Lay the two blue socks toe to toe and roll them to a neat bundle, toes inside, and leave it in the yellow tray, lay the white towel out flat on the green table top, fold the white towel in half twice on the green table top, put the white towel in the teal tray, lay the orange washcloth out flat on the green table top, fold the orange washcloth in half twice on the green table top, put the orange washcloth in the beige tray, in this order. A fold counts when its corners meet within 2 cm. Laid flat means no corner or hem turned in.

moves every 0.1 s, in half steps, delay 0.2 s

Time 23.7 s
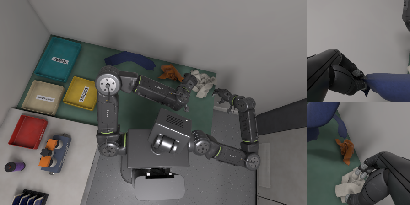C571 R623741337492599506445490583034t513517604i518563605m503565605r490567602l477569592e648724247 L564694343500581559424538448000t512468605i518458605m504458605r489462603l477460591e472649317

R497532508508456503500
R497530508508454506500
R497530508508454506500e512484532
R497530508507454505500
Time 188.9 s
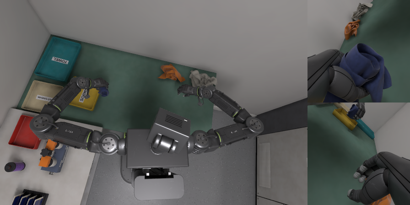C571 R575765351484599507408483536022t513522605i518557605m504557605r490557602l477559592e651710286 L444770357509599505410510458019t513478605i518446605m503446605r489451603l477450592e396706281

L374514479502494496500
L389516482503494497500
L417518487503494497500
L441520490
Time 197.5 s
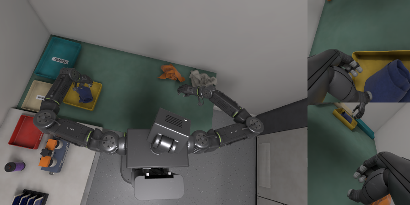C571 R575765351484599507408483536022t513522605i518557605m504557605r490557602l477559592e651710286 L416774361473595486416470455040t513487604i518434606m504434605r490434602l477432592e398708288

L521528472495498510500
L522530470495498510500
L518530474494498511500
L514532480495498510500
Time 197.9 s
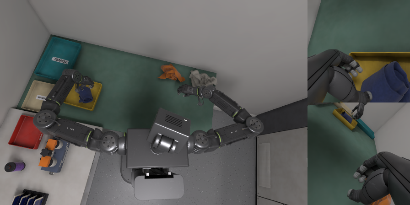C571 R575765351484599507408483536022t513522605i518557605m504557605r490557602l477559592e651710286 L418776359470594484417466455040t513487604i518434606m504434605r490434602l477432592e398708287

L508532488495498507500
L503532492
L500534494e503502510
L499536496
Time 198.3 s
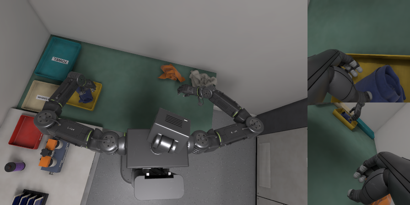C571 R575765351484599507408483536022t513522605i518557605m504557605r490557602l477559592e651710286 L420782356466592481420461455040t513487604i518434606m504434605r490434602l477432592e398709288

L497536497
L496534495
L497524497
L499514498
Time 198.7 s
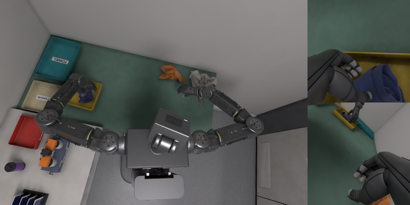C571 R575765351484599507408483536022t513522605i518557605m504557605r490557602l477559592e651709286 L420787355465592480420460455040t513487604i518434606m504434605r490434602l477432592e399710289

hold
hold
hold
hold
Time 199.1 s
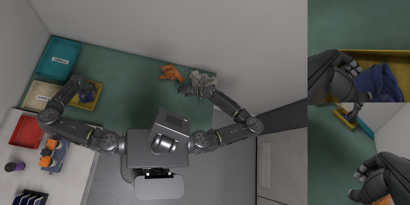C571 R575765351484599507408483536022t513522605i518557605m504557605r490557602l477559592e651709286 L420791355465592480420460455040t513487604i518434606m504434605r490434602l477432592e399711290

L497500497t500496500i500505500m500504500r500504500l500503500
L497500497502500499500t500495500i500506500m500505500r500505500l500504500
L496500495i500506500m500505500r500505500
L496498495503500497500t499496500i500506500m500505500r500505500l500504500
L496498495t499496500i500506500m500505500r500505500l500504500
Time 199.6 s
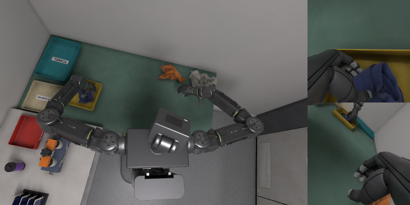C571 R575765351484599507408483536022t513522605i518557605m504557605r490557602l477559592e651709286 L419791355465592481420460455033t513484604i518439606m504438605r490438602l477435592e399711290

L495498497502500496500i500507500m500505500r500505500l500504500
L495500497t500495500i500507500m500505500r500505500l500504500
L496500495t500495500i500507500m500505500r500505500l500505500
L497500497502500499500t500495500i500507500m500505500r500505500l500505500
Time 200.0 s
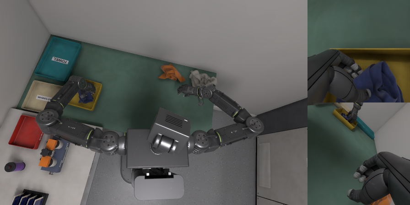C571 R575765351484599507408483536022t513522605i518557605m504557605r490557602l477559592e651709286 L419791355467592481420462454025t513482605i518446606m504444605r490443602l477440592e398711289

Lt500494500i500508499m500506500r500505500l500506500
Lt500493500i500508499m500506500r500505500l500506500
Lt499493500i500508499m500506500r500506500l500506500
Lt499496499i500507498m500506499r500506500l500506500
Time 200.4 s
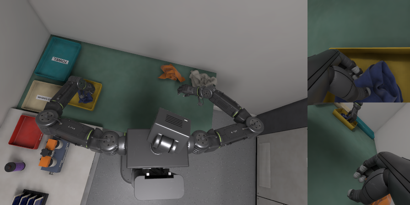C571 R575765351484599507408483536022t513522605i518557605m504557605r490557602l477559592e651709286 L418791354467593482419463454015t513479605i518453606m504450606r490449602l477446592e398711288

Li499507498m500506499r500506500l500506500
Li499503499m500506500r500506499l500506500
Lm500505500r500506499l500506500
Lm500506499r500505499l501505499
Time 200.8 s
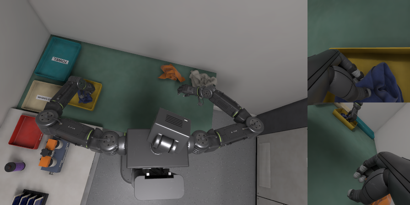C571 R575766351484599507408483536022t513522605i518557605m504557605r490557602l477559592e651709286 L418791354467593482419463454011t513481606i518459605m503456606r490456603l476454592e398711288

Lt500487497i500505498m500502498
Lt501481496i499508497m500503498
L500500497502500499500t501477494i499510496m501504497l500501500
L498492501506500489500
L498484504513500478500t501478494
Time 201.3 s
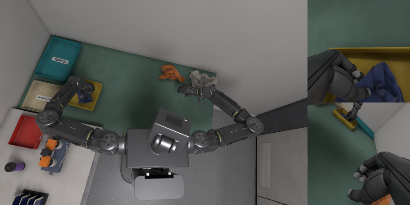C571 R575765351484599507408483536022t513522605i518557605m504557605r490557602l477559592e651709286 L418791354467593482419463454009t513480605i518460605m503458606r489460602l477460591e398711288

L497476508516500470500i498510496
L498472510519500467500t501478494
L496470511521500466500m500506498
L495468512519498467500i495508496
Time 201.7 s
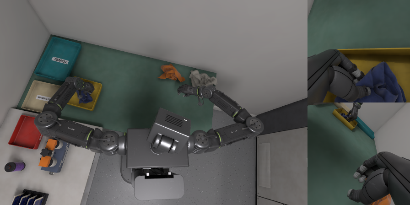C571 R575765351484599507408483536022t513522605i518557605m504557605r490557602l477559592e651709286 L419789355476596487416472453007t514479605i520460605m504458606r489460602l477460592e397711286

L492466512519496467500m500506497
L491466511518496469500t501478494
L490470506519496470500i498511495m500507496
L487478503519496470500i499512495
